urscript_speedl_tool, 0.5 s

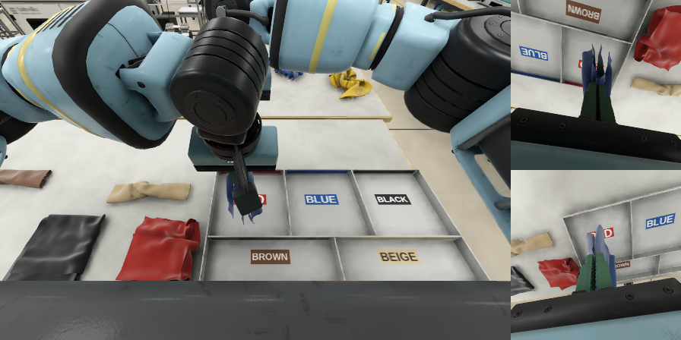R -28 291 353, 0 100 -7, 100 0 0, 4. L -28 291 210, 0 98 21, -100 0 0, 2. Base. Head 0 52. Camera 1362, 0 79 62, 100 0 0

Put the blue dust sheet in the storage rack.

speedl(in_tool([0.000, 0.000, 0.000, 0.00, 0.00, 0.00]), a=5) # right
rq_move(255) # right
speedl(in_tool([0.000, 0.000, 0.000, 0.00, 0.00, 0.00]), a=5) # left
rq_move(255) # left
set_base([0.009, -0.086, 0.000])
set_head([0.00, 0.00])
